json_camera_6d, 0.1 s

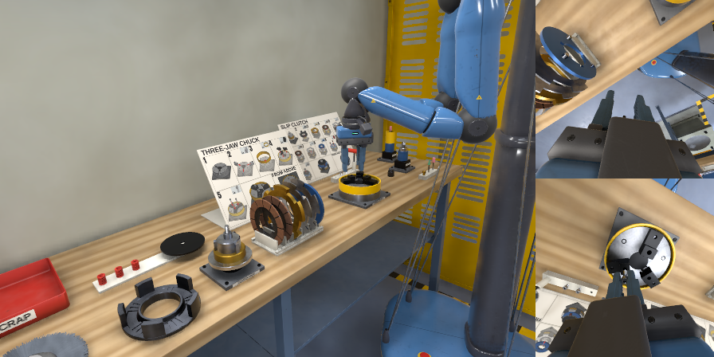R 369 -69 1331, 7 94 33, -26 34 -91, 12. L 260 -36 1018, 6 94 33, 100 -4 -7, 38. Base. Camera 533, -7 -94 -33
{"right": {"position": [0.369, -0.069, 1.331], "rotation": [0.964, 0.022, -0.263, -0.255, 0.337, -0.906], "gripper": 0.012}, "left": {"position": [0.260, -0.036, 1.018], "rotation": [0.050, -0.331, 0.942, 0.997, -0.042, -0.068], "gripper": 0.038}, "base": [0.000, 0.000, 0.000]}

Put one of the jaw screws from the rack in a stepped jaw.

{"right": {"position": [0.370, -0.068, 1.332], "rotation": [0.964, 0.021, -0.264, -0.255, 0.337, -0.906], "gripper": 0.000}, "left": {"position": [0.260, -0.036, 1.018], "rotation": [0.050, -0.331, 0.942, 0.997, -0.042, -0.068], "gripper": 0.038}, "base": [0.000, 0.000, 0.000]}
